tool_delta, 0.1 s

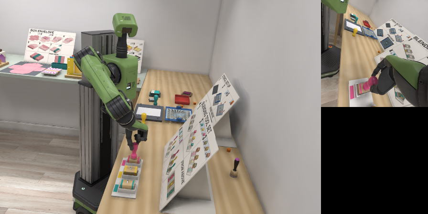R -50 576 958, 0 100 0, 68 0 73, 11, tips 10 28 125, 20 64 125, 7 43 72, -10 41 64. Base. Camera 675, 4 39 92, 100 -10 0

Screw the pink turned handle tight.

R500500500500500500489t510514496i496488496m500500500r500500500
